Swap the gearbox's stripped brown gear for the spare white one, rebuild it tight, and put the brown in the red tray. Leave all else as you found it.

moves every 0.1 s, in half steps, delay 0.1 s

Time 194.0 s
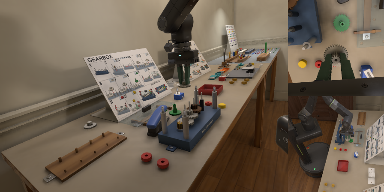C516 R541546427500600499422501562016e568421369

R499588512
R500578504
R500554498
R502530498
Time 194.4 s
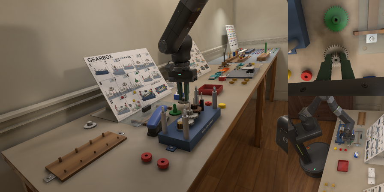C516 R540565431500600500422501562016e561432380

R502512498
R502504498500500500514
R502500498500500500513
hold
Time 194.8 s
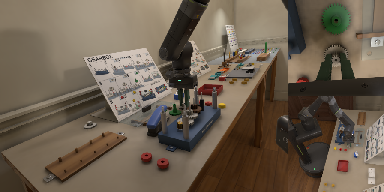C516 R540569431500600500422500562016e559434382

hold
hold
hold
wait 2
R502472496
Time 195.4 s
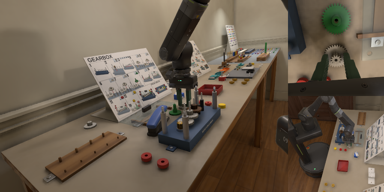C516 R540569431500600500422500562029e559434382

R501442494
R501418486
R501408476
R502410462
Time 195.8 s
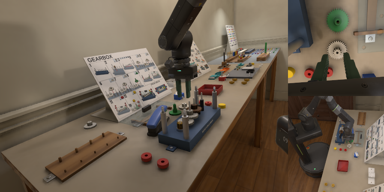C516 R540557429500600500422500562029e563428376

R500422448
R501436430
R499448418
R500462405
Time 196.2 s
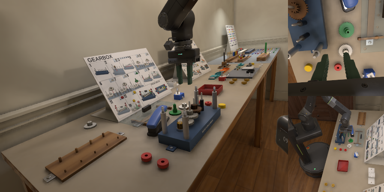C516 R540541417500600500422500562029e570416362

R499476400
R501492399
R500506407
R500526428
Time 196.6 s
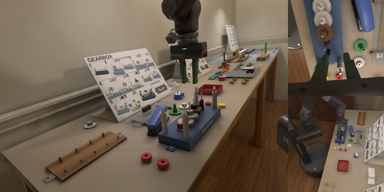C516 R540537396500600500422500562029e576409348

R501544450
R501562474
R499570490
R500560498
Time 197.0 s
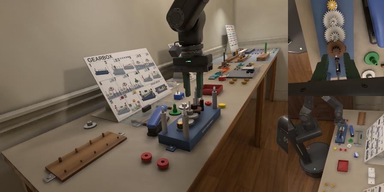C516 R540548387500600500422500562029e571410346

R500538500
R502518500
hold
R502500498
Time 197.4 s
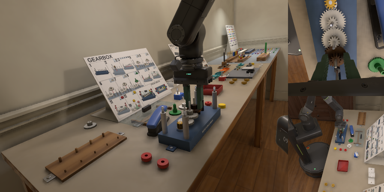C516 R540555387500600500422500562029e564415351

R502498498500500500479
hold
hold
hold
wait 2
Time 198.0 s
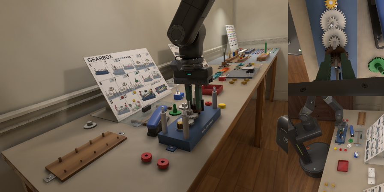C516 R540555387500600500422500562016e564415351

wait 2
R502480498
R502458498
R500446498
R500446500
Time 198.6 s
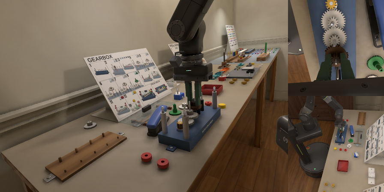C516 R540551387500600500422500562016e567413349

R502440502
R507436507
R517450528
R528470555
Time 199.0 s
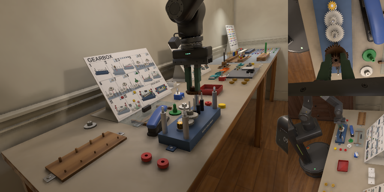C516 R540539387500600500422500562016e577408343

R537490579500500500500
R542502590
R544510596
R546514596
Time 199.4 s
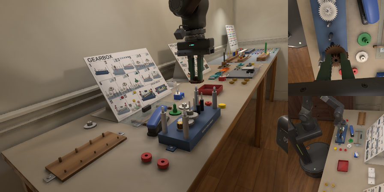C516 R548535403500600499422500562016e580408349

R548514593
R546512594
R546512596
R546514594
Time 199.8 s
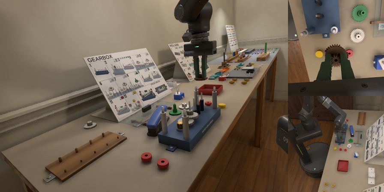C516 R557538424500600499422500562016e580413363

R546514594
R544516594
R544518592
R544520592
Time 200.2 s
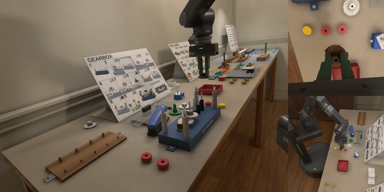C516 R567542444500600499422500562016e581421377

R544524592
R544530588
R541536580
R535542569
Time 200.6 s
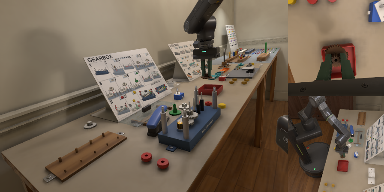C516 R577547464500600499422500562016e584431392

R523544548
R513542527
R505526512
hold
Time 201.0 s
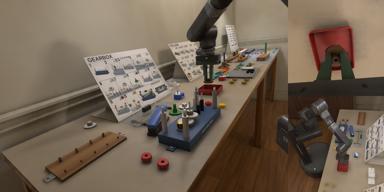C516 R582557476500600499422501562016e586441402

R500498498
hold
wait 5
R500518498
R500536498
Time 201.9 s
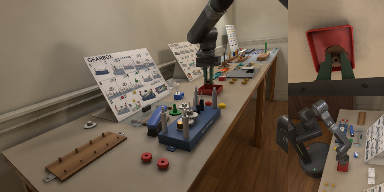C516 R582558476500600500422500562016e586442403

R500542498
R500536498
R500526498
R500516498
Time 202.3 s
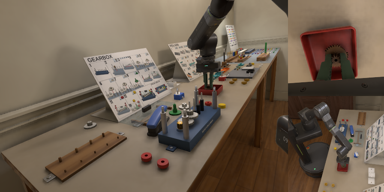C516 R582566476500600500422500562016e585446406

R500508498
R500504498500500500514
R500500498500500500513
hold
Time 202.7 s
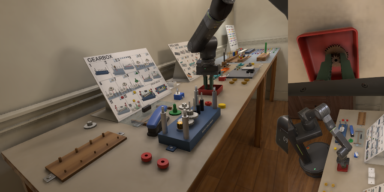C516 R582568476500600500422500562016e584448407

hold
hold
hold
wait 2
R500470500
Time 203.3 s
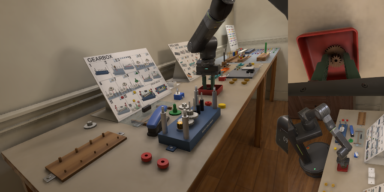C516 R582569476500600500422500562029e584448407

R498444498
R489434489
R474442479
R448458461
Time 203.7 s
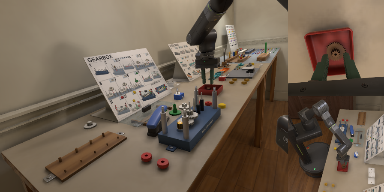C516 R580558475500600500422500562029e585443403

R424476444
R411488435
R411494435
R411496435
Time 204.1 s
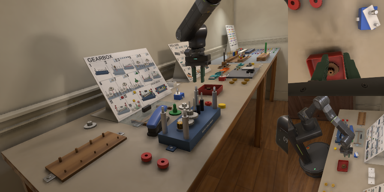C516 R564553463500600500422500562029e578436394

R411496435
R411498435
R411498435
R411496435
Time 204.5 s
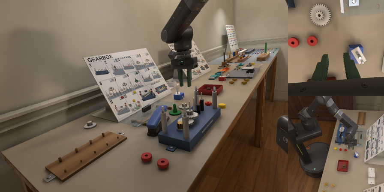C516 R544553450501600500422500562029e568432386

R411496435
R411498435
R411498435
R411496435
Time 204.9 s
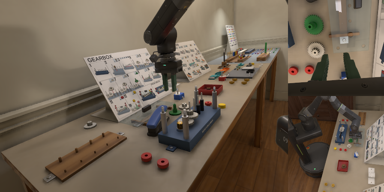C516 R525553436501600500422500562029e559431377

R411496435
R411498435
R410498433
R411496435
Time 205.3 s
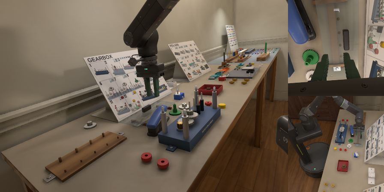C516 R505553422501600500422500562029e549432369

R411496435
R411496435
R411498437
R407496441
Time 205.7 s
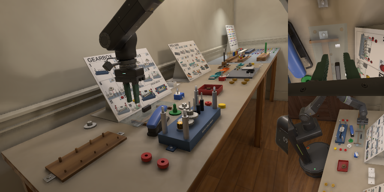C516 R486552409501600500422500562029e540435361

R404496448
R399496462
R399498481
R404498508
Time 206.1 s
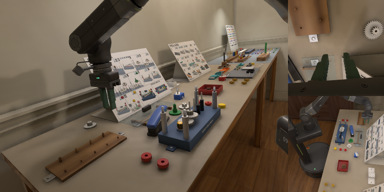C516 R464552399501600500422501562029e530442355

R415502531
R426520544500498502500
R440538545
R463550530
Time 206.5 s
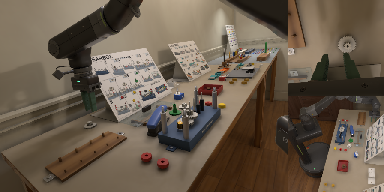C516 R446555406501600500421501562029e520460358

R482552516
R494532505
R500510500
hold
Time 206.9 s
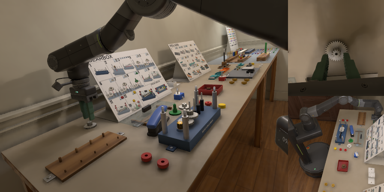C516 R442564409500600500421500562029e515473361

hold
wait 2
R504498498
hold
hold
